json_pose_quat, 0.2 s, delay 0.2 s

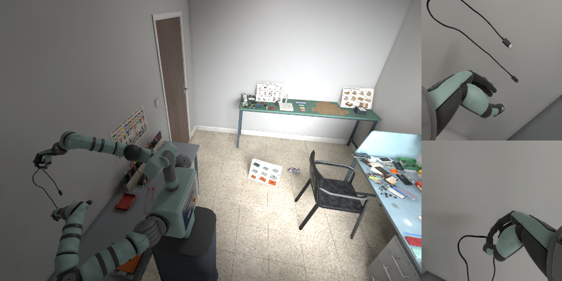R 597 152 1497, 18 63 -75, 98 -6 18, 0, tips 15 32 91, 17 42 91, 5 37 54. L 496 242 1263, 34 -1 -94, -94 0 -34, 28, tips 13 -19 104, 17 -60 106, 4 -60 105. Base. Camera -361 707 2147, 18 -81 -55, -98 -21 -1
{"right": {"position": [0.597, 0.152, 1.497], "rotation": [0.172, -0.661, -0.663, -0.307], "gripper": 0.000, "thumb": [0.015, 0.032, 0.091], "index": [0.017, 0.042, 0.091], "middle": [0.005, 0.037, 0.054]}, "left": {"position": [0.496, 0.242, 1.263], "rotation": [0.120, -0.697, 0.695, -0.126], "gripper": 0.028, "thumb": [0.013, -0.019, 0.104], "index": [0.017, -0.060, 0.106], "middle": [0.004, -0.060, 0.105]}, "base": [0.000, 0.000, 0.000]}

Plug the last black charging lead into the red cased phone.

{"right": {"position": [0.597, 0.152, 1.498], "thumb": [0.016, 0.036, 0.089], "index": [0.017, 0.039, 0.090], "middle": [0.005, 0.037, 0.055]}, "left": {"position": [0.497, 0.238, 1.264], "rotation": [0.127, -0.699, 0.695, -0.108], "thumb": [0.012, -0.019, 0.104]}}
